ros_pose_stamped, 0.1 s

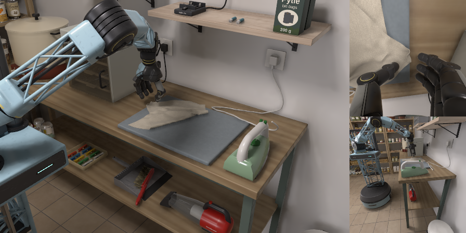R 53 805 934, -10 18 -98, -99 7 12, 44, tips 0 -35 176, 30 33 178, 0 33 178, -30 33 178. Camera 965 -274 1631, -51 70 -50, 81 59 0
pose: {position: {x: 0.0530, y: 0.8051, z: 0.9337}, orientation: {x: -0.674, y: 0.732, z: 0.101, w: 0.022}}
gripper: {position: 0.0444}
thumb: {thumb_x: 0.0000, thumb_y: -0.0346, thumb_z: 0.1758}
index: {index_x: 0.0303, index_y: 0.0334, index_z: 0.1781}
middle: {middle_x: 0.0000, middle_y: 0.0331, middle_z: 0.1778}
ring: {ring_x: -0.0303, ring_y: 0.0330, ring_z: 0.1782}

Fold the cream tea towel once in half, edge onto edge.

pose: {position: {x: 0.0459, y: 0.8047, z: 0.9217}, orientation: {x: -0.700, y: 0.708, z: 0.099, w: 0.006}}
gripper: {position: 0.0443}
thumb: {thumb_x: 0.0000, thumb_y: -0.0353, thumb_z: 0.1761}
index: {index_x: 0.0303, index_y: 0.0329, index_z: 0.1777}
middle: {middle_x: 0.0000, middle_y: 0.0334, middle_z: 0.1775}
ring: {ring_x: -0.0303, ring_y: 0.0326, ring_z: 0.1778}
